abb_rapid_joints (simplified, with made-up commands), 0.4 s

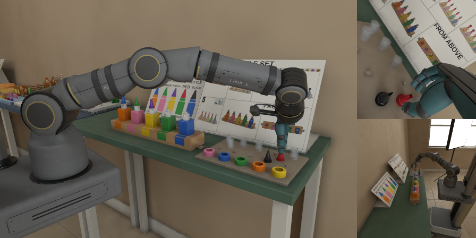R joints 41 63 -9 42 47 68 -85, 545 -336 46, 0 1 -100, 91 43 0, 31, tips 12 18 104, 20 61 105, 6 61 105. Torso joints 509. Base. Camera -97 -661 329, 62 74 -28, 76 -65 -4
MoveAbsJ [41.4,63.1,-9.2,42.0,47.0,68.3,-85.3], v10, fine, tool0;
g_MoveTo 30.6;
Set_thumb [12.5,17.8,104.1];
Set_index [19.9,61.0,104.8];
Set_middle [5.6,61.0,104.9];
Set_torso [508.8];
Set_base [0.0,0.0,0.0];

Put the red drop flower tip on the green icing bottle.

MoveAbsJ [41.4,64.2,-8.7,43.4,47.2,66.0,-87.0], v50, fine, tool0;
g_MoveTo 20.0;
Set_thumb [12.5,25.8,104.1];
Set_index [19.9,56.3,105.4];
Set_middle [5.1,55.6,104.5];
Set_base [0.0,-0.3,0.0];
